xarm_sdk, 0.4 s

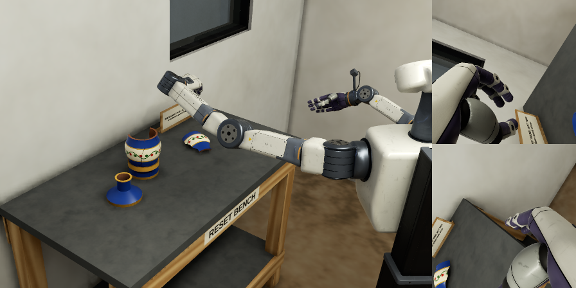R 738 117 1023, -10 95 -29, 93 -2 -36, 96, tips 15 -17 120, 21 108 123, 4 111 123, -13 112 119, -28 109 99. L 663 632 1080, 60 3 -80, -56 73 -39, 24, tips 15 -27 124, 24 -66 126, 6 -67 125, -10 -40 66, -22 -39 60. Base. Camera -1132 675 1879, 87 -7 -49, -6 -100 4
right.set_servo_cartesian([737.8, 117.2, 1023.1, -128.3, -62.3, 40.7])
right.set_gripper_position(850)
right.move_thumb(14.9, -17.0, 120.4)
right.move_index(20.8, 107.8, 123.3)
right.move_middle(4.0, 111.4, 122.6)
right.move_ring(-13.0, 111.5, 118.6)
right.move_little(-28.4, 108.9, 99.1)
left.set_servo_cartesian([663.5, 632.5, 1080.2, -154.1, 27.1, -130.1])
left.set_gripper_position(212)
left.move_thumb(14.7, -27.4, 124.2)
left.move_index(23.7, -66.1, 125.5)
left.move_middle(6.0, -66.6, 125.5)
left.move_ring(-10.1, -40.3, 65.7)
left.move_little(-21.7, -38.9, 59.5)
base.move(0.0, 0.0, 0.0)

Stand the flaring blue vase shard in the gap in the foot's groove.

right.set_servo_cartesian([737.7, 117.2, 1023.1, -128.2, -62.3, 40.6])
right.move_thumb(15.0, -17.1, 120.3)
right.move_index(21.0, 111.8, 121.3)
right.move_middle(3.9, 111.5, 123.1)
right.move_little(-28.2, 108.5, 99.6)
left.set_servo_cartesian([663.4, 632.6, 1080.3, -154.1, 27.1, -130.1])
left.set_gripper_position(216)
left.move_thumb(14.8, -26.8, 124.3)
left.move_index(23.7, -65.4, 125.6)
left.move_middle(6.0, -66.6, 125.4)
left.move_ring(-10.2, -40.4, 64.9)
left.move_little(-21.4, -38.9, 59.6)
base.move(61.2, -48.0, -0.4)
